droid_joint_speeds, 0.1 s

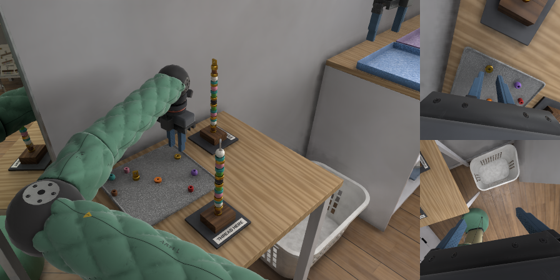R joints -9 122 27 113 -55 91 -146, 594 -441 363, 0 0 -100, 0 -100 0, 110. L joints 94 32 -93 91 93 -89 -15, 843 91 59, 0 0 -100, -96 -27 0, 28. Torso joints 481. Base. Camera 106 528 712, 64 -49 -60, -60 -80 1

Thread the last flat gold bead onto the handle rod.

[0.00, 0.00, 0.00, 0.00, 0.00, 0.00, 0.00, 0.00, 0.07, 0.00, -0.13, 0.00, 0.06, 0.10, -0.01, 0.75, -0.003, 0.000, 0.000, 0.00]
